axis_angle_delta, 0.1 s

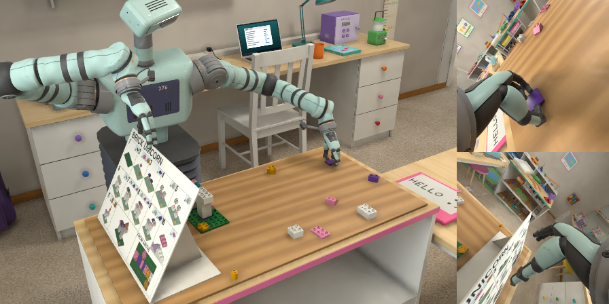R 515 -151 331, 3 0 -100, 100 0 3, 81, tips 13 -10 103, 18 89 104, 3 89 105. L 411 544 10, 1 0 -100, -99 12 -1, 17, tips 14 -18 90, 14 -59 91, 5 -37 60. Base. Camera 1528 -441 797, -80 41 -45, 47 88 -4

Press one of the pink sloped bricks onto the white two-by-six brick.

right position: 0.0 0.0 0.0; thumb: 0.0 0.0 0.0
left position: 0.0 0.0 0.8; gripper: 1.3; thumb: 0.0 -0.3 -0.1; index: 0.0 0.4 -0.1; middle: 0.0 0.0 -0.2
